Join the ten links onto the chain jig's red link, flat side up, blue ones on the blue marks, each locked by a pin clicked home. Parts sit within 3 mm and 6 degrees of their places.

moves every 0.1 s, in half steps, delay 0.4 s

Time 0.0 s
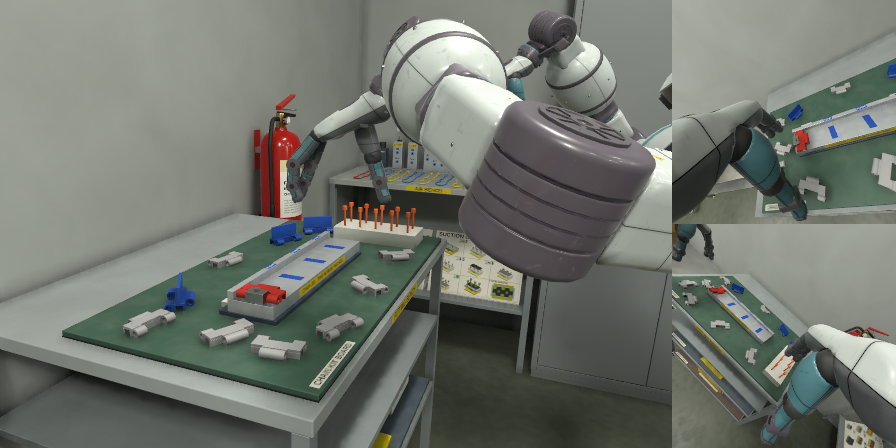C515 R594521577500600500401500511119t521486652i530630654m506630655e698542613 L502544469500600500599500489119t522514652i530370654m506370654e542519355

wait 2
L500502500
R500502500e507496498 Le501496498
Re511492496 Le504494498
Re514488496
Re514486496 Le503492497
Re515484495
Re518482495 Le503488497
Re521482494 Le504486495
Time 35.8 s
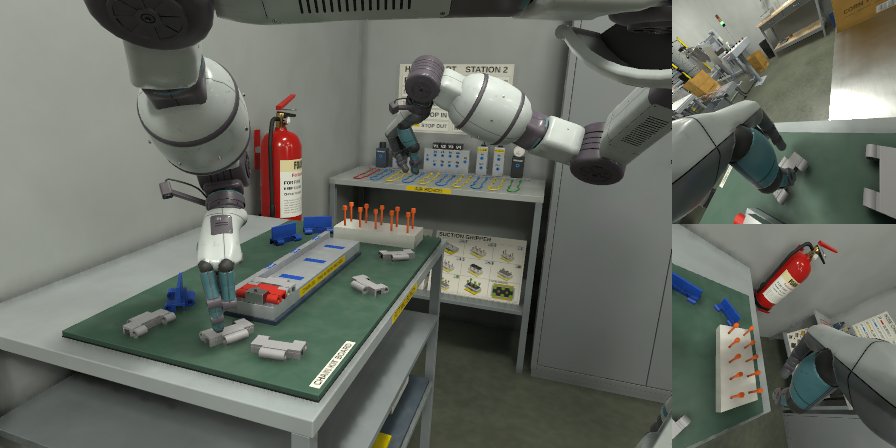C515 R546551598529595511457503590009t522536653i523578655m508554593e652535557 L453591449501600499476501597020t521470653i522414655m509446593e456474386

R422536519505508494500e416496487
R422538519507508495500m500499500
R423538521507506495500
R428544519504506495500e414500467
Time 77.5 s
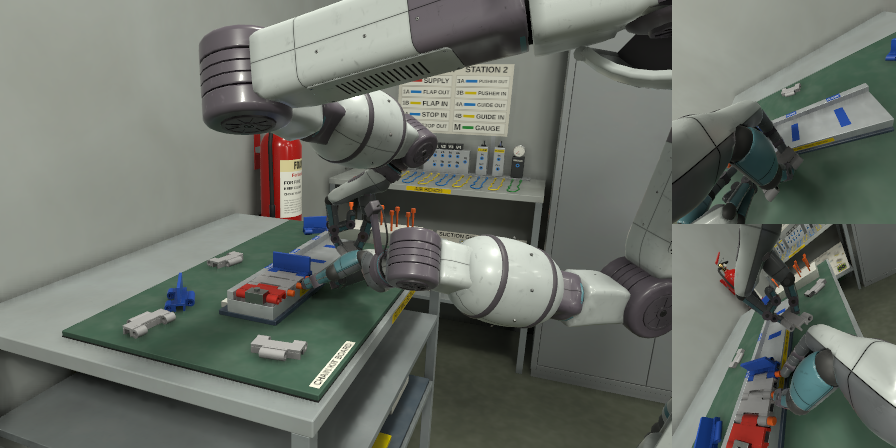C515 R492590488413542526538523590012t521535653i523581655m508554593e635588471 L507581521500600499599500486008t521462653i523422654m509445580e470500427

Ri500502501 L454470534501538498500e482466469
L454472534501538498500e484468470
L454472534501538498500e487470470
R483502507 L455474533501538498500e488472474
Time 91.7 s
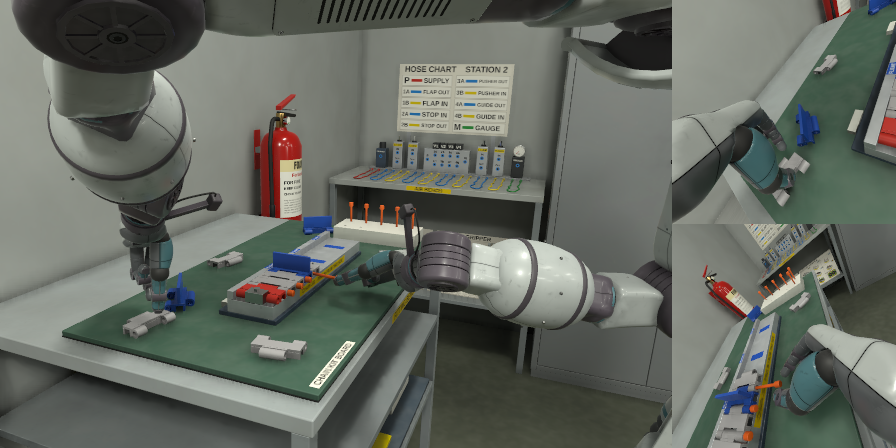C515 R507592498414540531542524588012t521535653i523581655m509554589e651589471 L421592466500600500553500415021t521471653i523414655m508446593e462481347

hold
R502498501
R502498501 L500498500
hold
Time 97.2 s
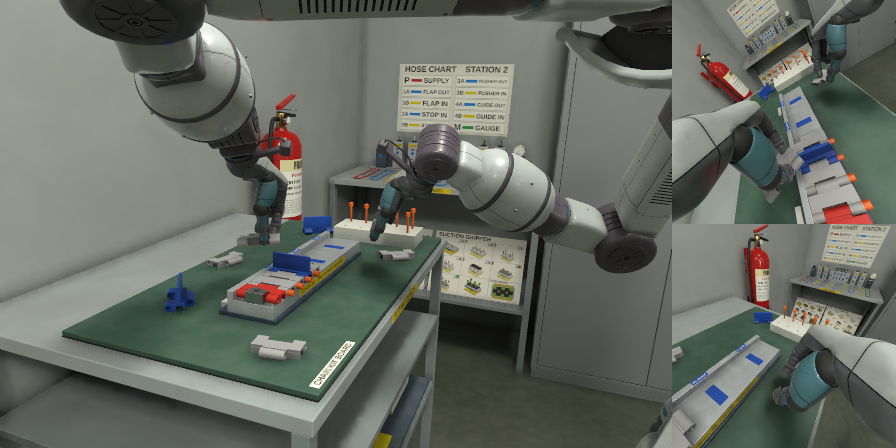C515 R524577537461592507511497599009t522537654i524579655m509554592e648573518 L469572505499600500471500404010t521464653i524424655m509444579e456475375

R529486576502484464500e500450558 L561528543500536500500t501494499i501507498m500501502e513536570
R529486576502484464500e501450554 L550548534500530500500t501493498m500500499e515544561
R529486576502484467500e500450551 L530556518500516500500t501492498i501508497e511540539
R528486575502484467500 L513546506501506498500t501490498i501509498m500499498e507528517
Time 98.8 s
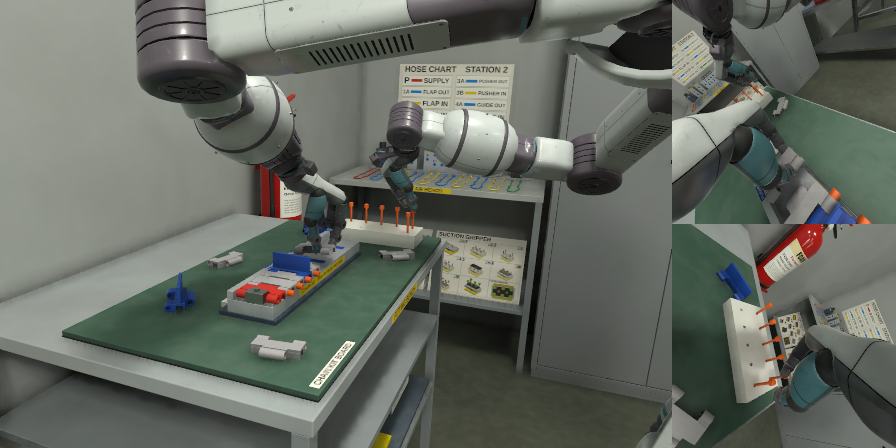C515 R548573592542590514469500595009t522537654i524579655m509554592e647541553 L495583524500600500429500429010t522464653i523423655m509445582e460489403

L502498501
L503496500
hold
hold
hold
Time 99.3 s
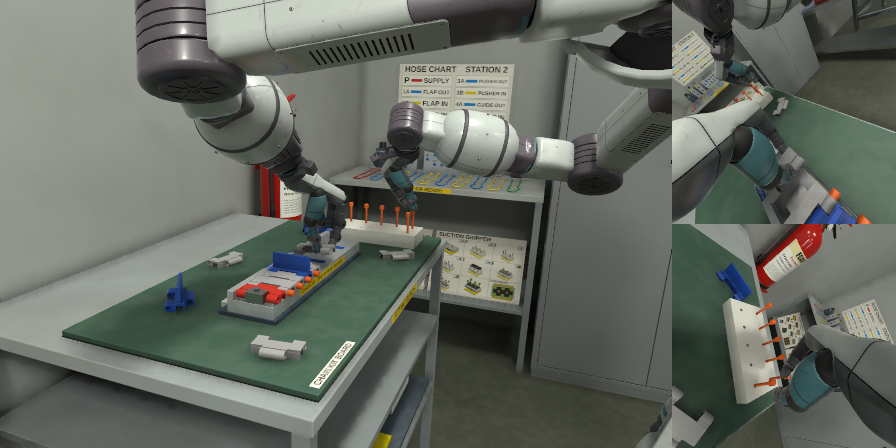C515 R548573592541590514469499595009t522537654i524579655m509554592e648541553 L495583524500600501429501429010t522464653i523423655m509445583e460489403

R499520502 L500510503499502502500
R499536502t500504500i500498500 L500518506
R500536500t500507500i501495500 L500528506500502500500
R499518502 L497530503
Rt499506500i500495500 L499526502
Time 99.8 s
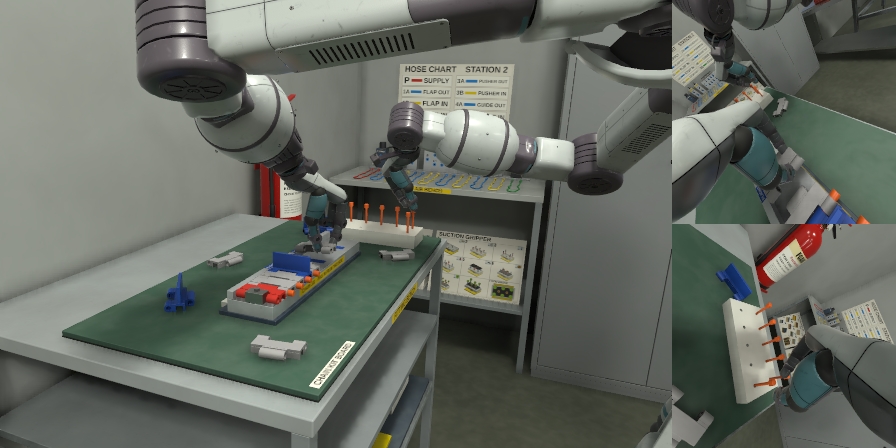C515 R548573592541590514469499595009t522537654i524579655m509554592e648541553 L495583524500600501429501429010t522464653i523423655m509445583e460489403

R500504497t499506500i500495500 L500518500t500497499i500504499m500500501
Rt500503500i500497500 Lt500499500i500501500m500500501
Rt501504498i501496498 L501504498t500501500i500499500m500500499
Rt501507497i501493497m500500497 Lm500500499
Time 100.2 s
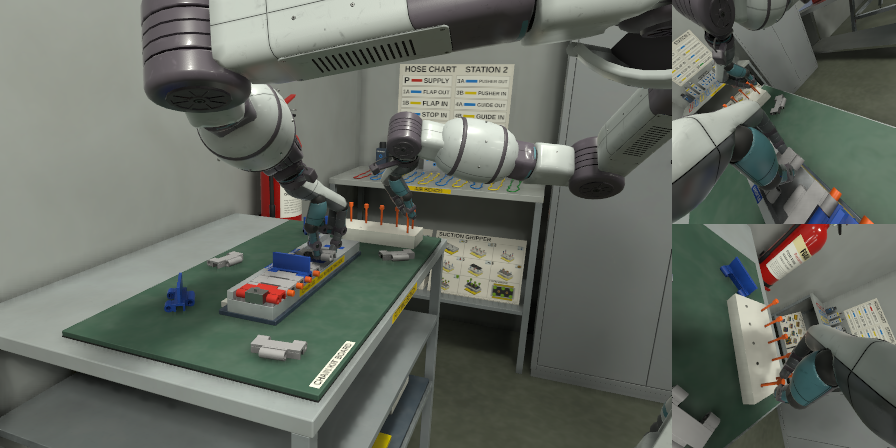C515 R548579592541590514469499595004t522541654i524576655m509554592e648543552 L496587525500600500429500430010t522464653i523423655m509445583e461492405

Rt502510496i502491496m500499496 L500500500497500503500t500501500i500499500
R499498502i501491497 L503496503488500511500t500501500i500499500
R499492502m500500496 L506492505479500521500t500503500i499497500e505442558
R502480501m500500496 L509490508473500527500t500504500i499496500e511430576
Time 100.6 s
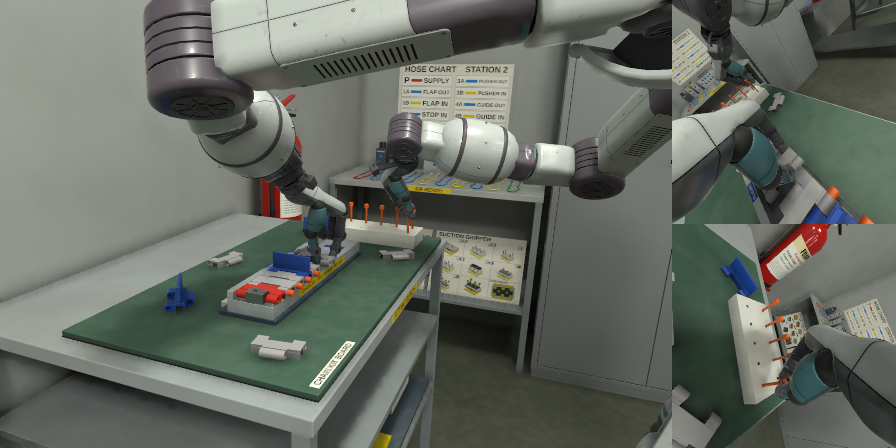C515 R548579592541590514469499595000t521544654i524573655m509554592e648543551 L495590525500600500429500430011t521465653i523422655m509445583e461494405

R503468503t501508498m500500496e498484511 L508490507472500529500t501502500i500497500e516432578
R502446501m500500496e495478517 L506492500472500529500t501500500m500500501e522442575
R500428497500502503500e494476516 L498492493473500527500t500498500i500499500m500501504e523448565
R502438480499508513500m500500496 L493496483484500518500m500501506
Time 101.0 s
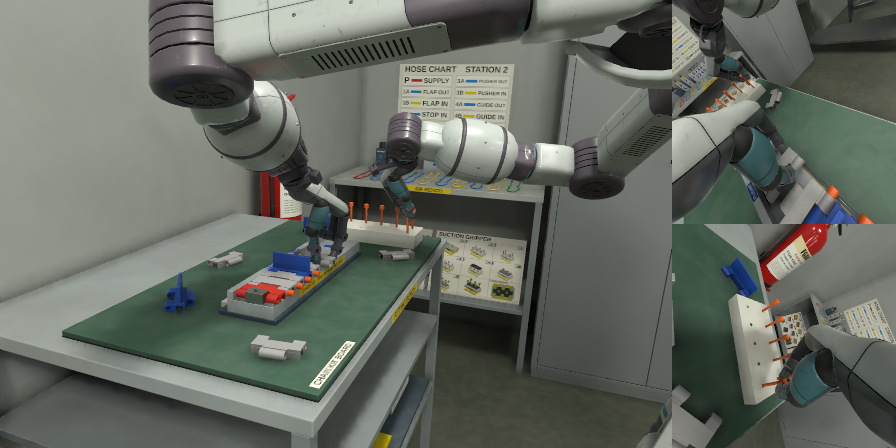C515 R548579592541590514469499595000t521546653i524572654m509554589e648543551 L495590524495600495429493430013t521466653i523421655m509445583e461488411

R505462464497512524500 L489500479493500508500m500500506
R501486450498516533500m500501497 L483502483t500499500m500500503
R494496444499516534500 L480498496m500500502
R487508438498516533500 L482500500
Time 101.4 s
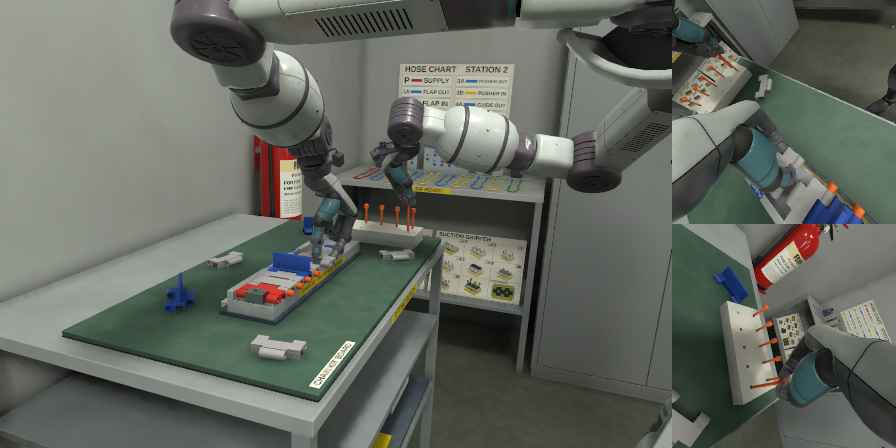C515 R548570592541590514469499595000t521545653i524572654m509554584e647539554 L496588524476594476433466434017t522469653i523418655m509445583e465476425

R486512437498518533500 L486500495i500500499
R486514434498518536500e514546459 L491500492
R486516431498516536500e517546456 L497500492
R484518430499516534500e517548451
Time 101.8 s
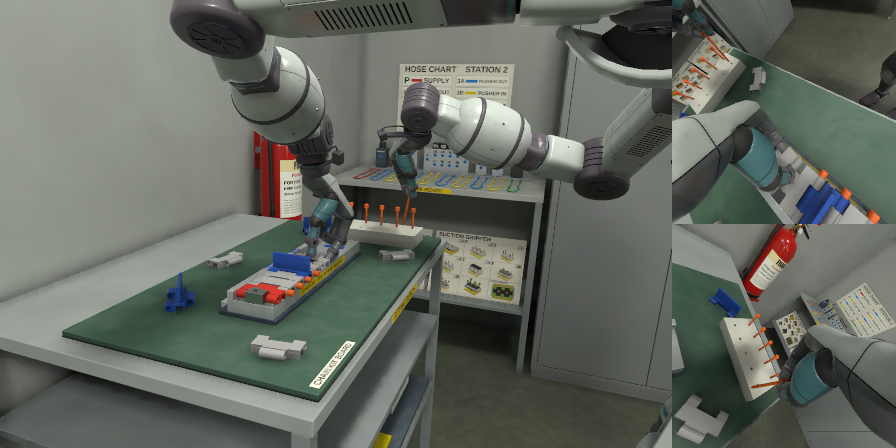C515 R547564583521597510480494598000t521545653i524572654m509555580e652544550 L492587520471591472435459436015t522467653i523417655m509446589e465475425

R483520429498518533500e512550444 L501496498
R483522429497518534500e512550441 L504490501
R483524429498516536500 L506482502i500501500
R482522426498516536500 L506456502m500500501e497472497
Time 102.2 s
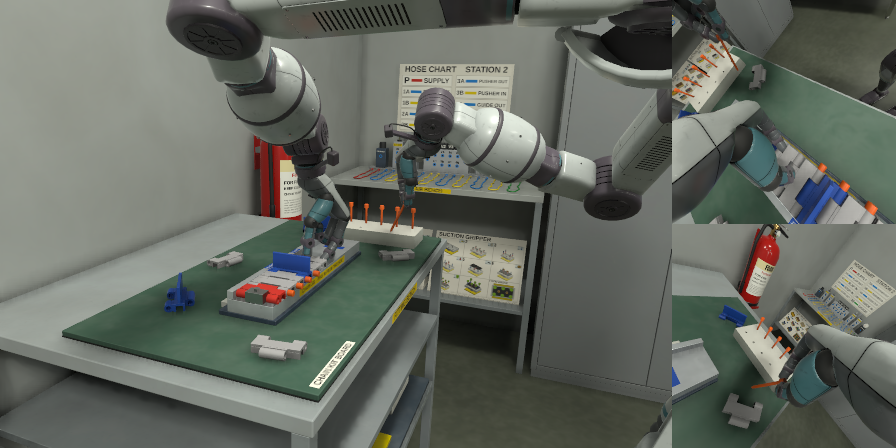C515 R544566571500600508492492599000t521545653i524572654m509555579e655554542 L490588520471591472435459436015t522467653i523416655m509446590e464475423

R482520426499516534500 L500432500t500498500m499499503e495460488
R482520426499516534500 L477426487504506493500t500496500i500503500e486468461
R482526426499518534500 L447440472506512487500i500504500
R480526426498518536500e515542423 L419464458509514484500m500500501
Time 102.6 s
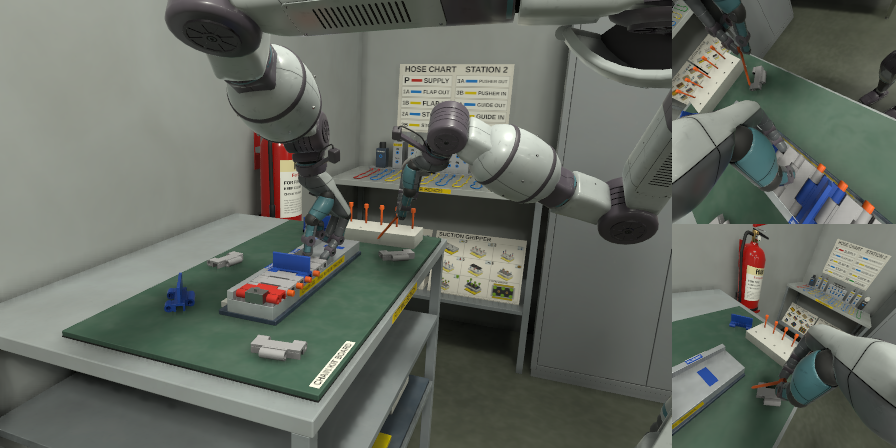C515 R539571555473596508507494600000t521545653i524572654m509555579e658564530 L491586519471591471435459436015t522467653i523417654m509446590e464474423

R477524426498516536500e515538423 L402484454510516482500t500497500m500501500
R478524428499516534500e515534420 L396502451510516482500t499500500i500500501
R481526428499516534500e513534416 L399508451509514484500t500499500i500501500
R481524430500518537500e512528417 L401506453508514485500t500501500
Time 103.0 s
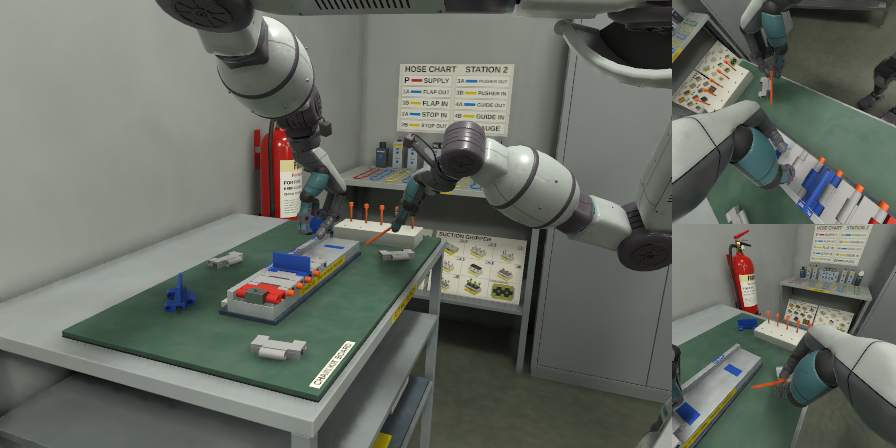C515 R535575540452587511520498598000t521545653i524572654m509555579e661574515 L487572517473593475431463438011t522464653i523419655m508445593e461468415

R481528430498518536500e513526416 L401510453508514485500i500501500m500499500
R479528433498516536500e509522417 L399510454509514487500
R476530436498516536500e506518420 L399510454509514487500
R473536439498516536500e501516423 L401516453509516484500
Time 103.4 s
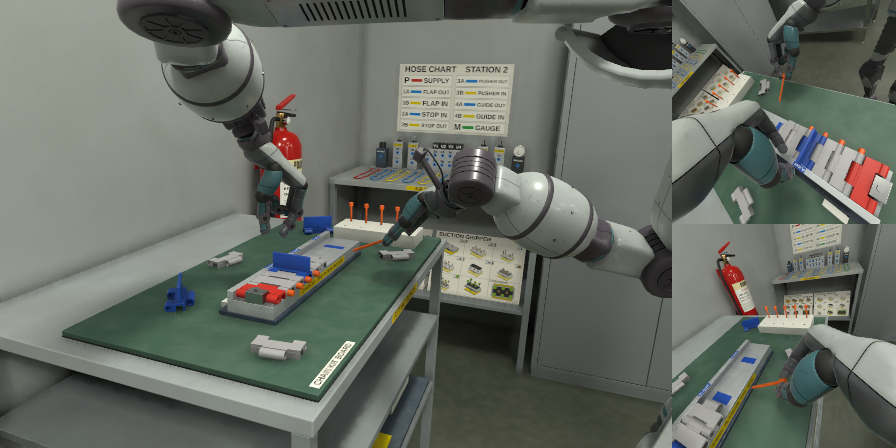C515 R530579525433572517530506595000t521545653i524572654m509555579e664581498 L467570508482597485421477444008t521462653i523420655m508446593e458474399

R468538448499516534500e493514432 L402518454509516484500
R468540467500510521500e486508456 L408534459508514485500
R471538485501504508500e482504479 L421550465508512488500
R481522497 L449556479504508493500
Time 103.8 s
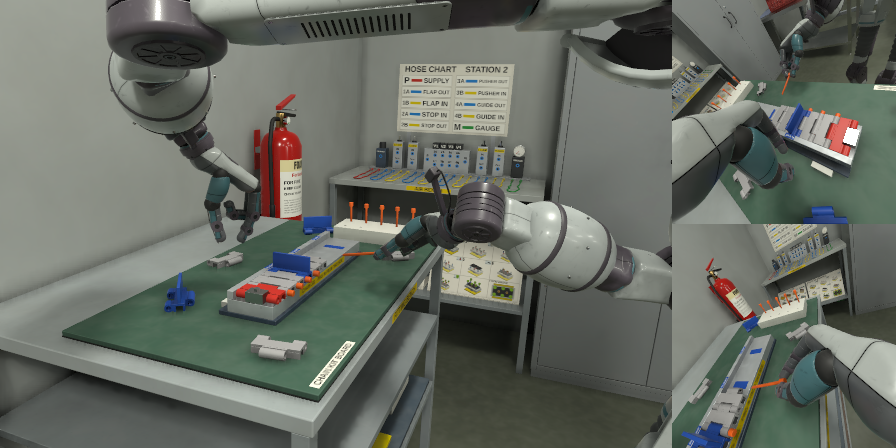C515 R525584511419554524538516591000t521545653i524572654m509555579e666586482 L447572498492599493413490451009t522463653i523421655m508445593e457481392

R494510500499500502500 L477552490
L496530499
hold
hold
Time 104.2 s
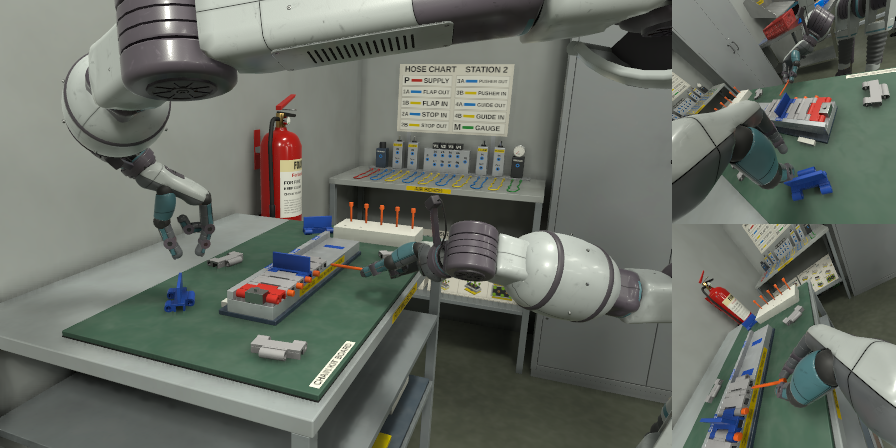C515 R518591503414540531542523588000t521545653i524572654m509555579e663588471 L429578489503600501408504460009t522463653i523421655m508445593e459490396

hold
hold
hold
hold
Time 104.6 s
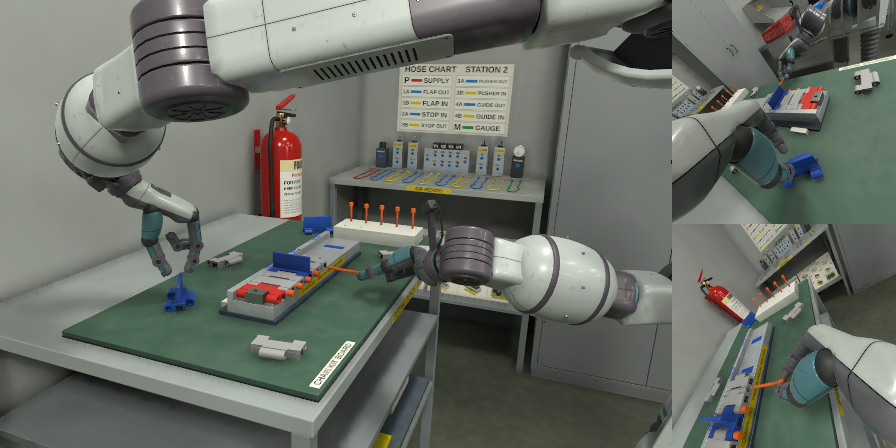C515 R518592504413540531542524588000t521545653i524572654m509555579e663588471 L426585488505600501408505462009t522463653i523421655m508445593e460494400

R500502500
hold
hold
hold
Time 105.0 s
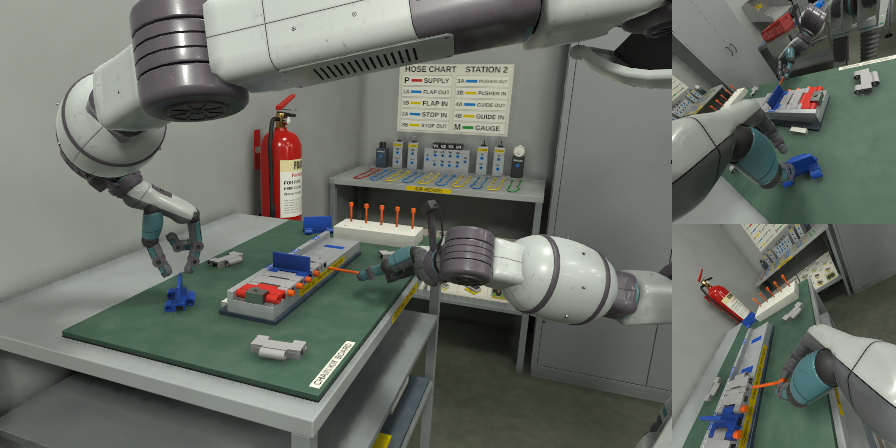C515 R518592503414540530542524588000t521545653i524572654m509555579e663588471 L426585488504600501408504462009t522463653i523421655m508445593e460494399

R495500503500498500500 L500524500
R490500505501496498500 L503544500t500498500i500503500
R489500506 L503550500t500495500i501506500
R488498505500498500500 L500532503i501506500
R485498505 L500518503t500495500i501506500
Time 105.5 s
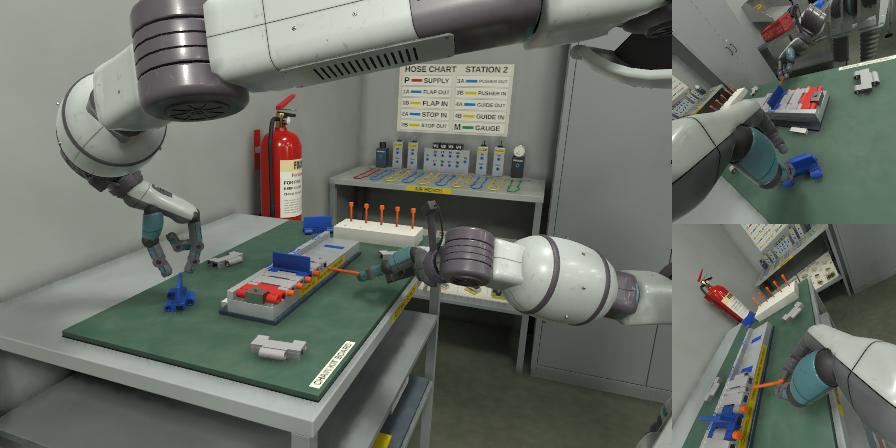C515 R518592503414540530542524588000t521545653i524572654m509555579e663588471 L426585488504600501408504462009t522463653i523421655m508445593e460494399

R481500507 Lt500496500i501506500
R474500512e474502509 L498500499t500496500i501506500
R468500515e468500512 Lt500496500i501506500e497492500
R466502515e467500511 Lt500495500i500503500
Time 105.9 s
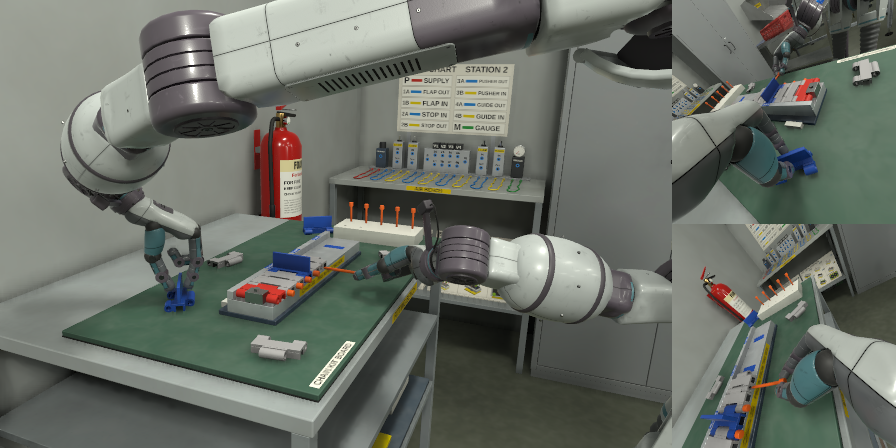C515 R515592505413540529540523589000t521545653i524572654m509555579e661588472 L426593488504600501408505462003t522459653i524426655m508445593e462499402

R467498513t501507498i501494498e468500506 Lt500498499i500504498
R479500508t500502499i500498499e478500504 L500500500t500495498i501508497m500500498
R490500505t500499500i500501500 L501496498t501492497i502511496m500501496
R495500503 L500488500t501491497
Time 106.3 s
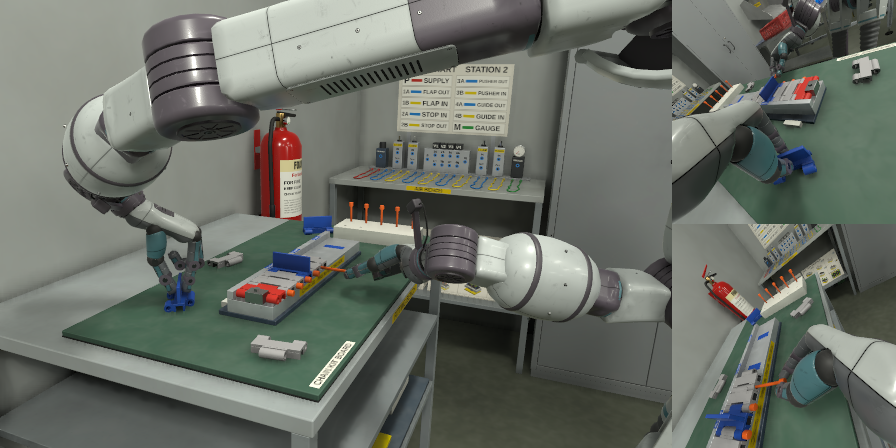C515 R510592507413540529540523589000t521545653i524572654m509555579e656589474 L426595488504600501408504462000t522455653i525431656m508445593e462500403

R496500502t501499500i500501500 L500480500t501490497m500500496
Rt501499500i500501500 L502468501m500500496
R500500500t501497500i500503500 L500456500m501500496
R504502498t500491500i499507500m500500502 L500466500m501500496
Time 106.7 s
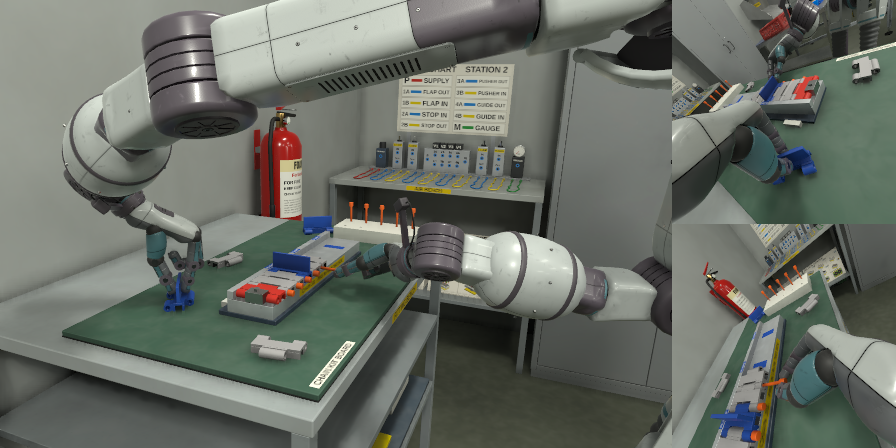C515 R506592508413540529540523589000t521545653i524573654m509555579e652589475 L426594488504600501408504462000t521455653i525433655m508445591e462499403

R511502496t500492500m500497505
R530502490i499504500m500499508 Lm500500496
R546500481m500500505e546500493
R539500483m500500503 Lm500500497
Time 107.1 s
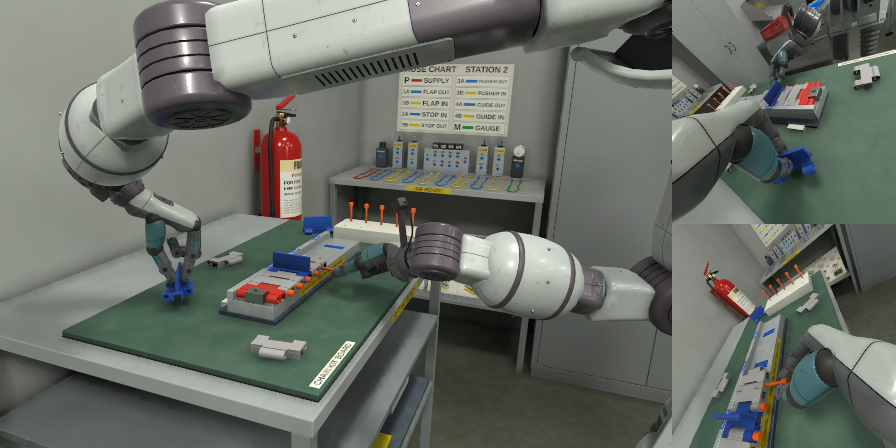C515 R505592509413540529540523589002t521543653i524575654m509555579e651589475 L426588488504600501408504462000t521454653i525433655m508446586e460496400

Rm500500503 Lm500499498
R501500498
Rm500500503
Rm499500503
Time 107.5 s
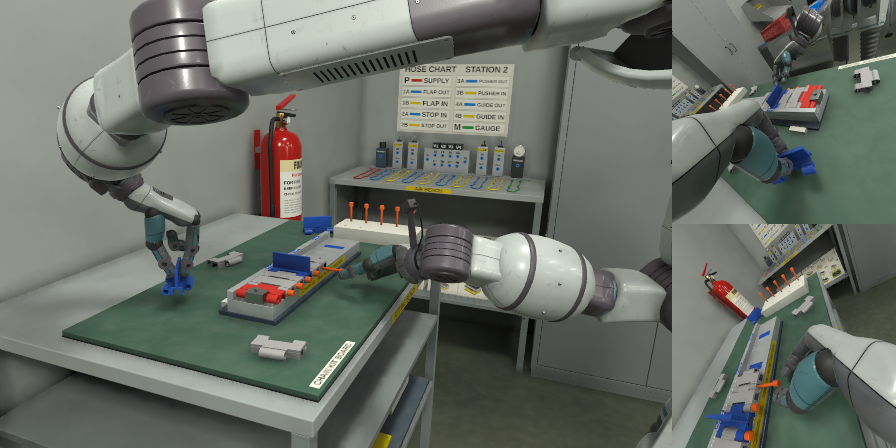C515 R511592507413540529540523589012t521535653i523581654m509554586e657589474 L426587488504600501408504462000t521454653i525433655m509446581e460495399

hold
R498496493500498500500m500501502
R490492481498494499500m500501502
R483492477500494497500
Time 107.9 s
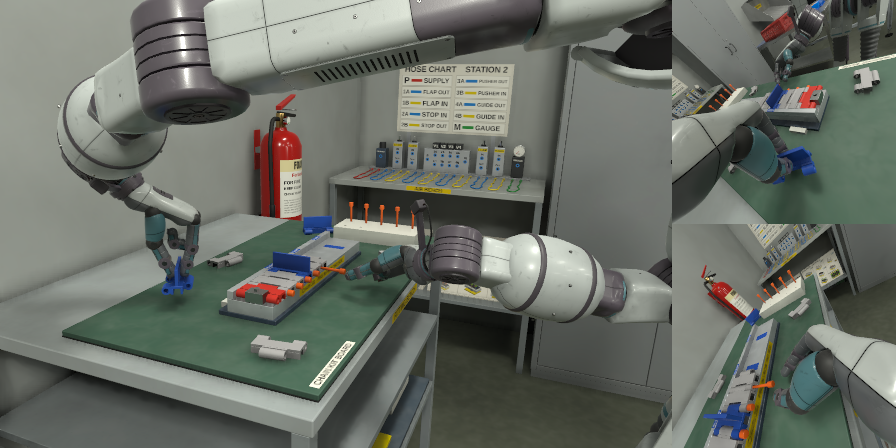C515 R513592506413540529540523589012t521535653i523581654m509554589e659588473 L426586488504600501408504462000t521454653i525433655m509445579e460495399

R480494483500496497500
R480496496e483500507
R476498506499498502500
R473498513
